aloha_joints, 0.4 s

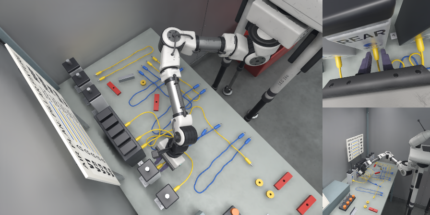R joints 43 103 -96 107 69 -69 73, 835 78 949, 53 -2 -84, -4 -100 0, 26. Torso joints 634. Base. Camera 885 192 1846, -23 -32 -92, -76 64 -3
[0.758, 1.794, -1.674, 1.872, 1.209, -1.199, 1.278, 0.23, 0.634, 0.000, 0.000, 0.000]

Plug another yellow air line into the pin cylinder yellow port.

[0.776, 1.826, -1.647, 1.912, 1.239, -1.217, 1.293, 0.23, 0.635, 0.000, 0.000, 0.000]
